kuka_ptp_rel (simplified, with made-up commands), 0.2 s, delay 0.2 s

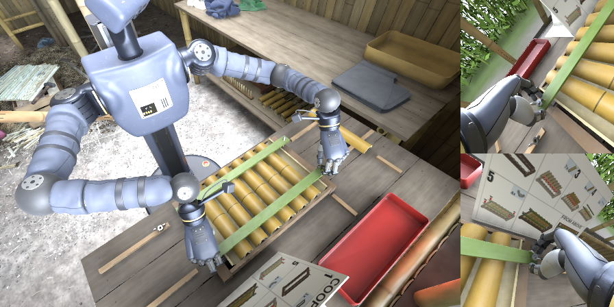R joints 95 23 -100 90 58 -78 88, 629 -80 870, 0 0 -100, 96 -26 0, 27, tips 14 25 124, 24 68 125, 6 68 125, -10 40 66, -22 39 60. L joints 48 58 -32 91 69 -73 -3, 596 373 870, 0 0 -100, -93 36 0, 27, tips 15 -26 124, 23 -67 125, 6 -67 125, -10 -40 66, -21 -39 60. Torso joints 580. Base. Camera 840 -104 1552, -55 29 -79, 54 84 -7

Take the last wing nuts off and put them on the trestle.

R: GRIP(11.7)
R: SET_thumb({thumb_x -0.3, thumb_y 2.9, thumb_z 0.0})
R: SET_index({index_x 0.0, index_y -3.4, index_z 0.1})
R: SET_middle({middle_x 0.0, middle_y -2.6, middle_z 0.0})
L: GRIP(10.6)
L: SET_thumb({thumb_x 0.0, thumb_y -1.8, thumb_z 0.0})
L: SET_index({index_x 0.0, index_y 4.3, index_z 0.1})
L: SET_middle({middle_x 0.0, middle_y 4.3, middle_z 0.1})
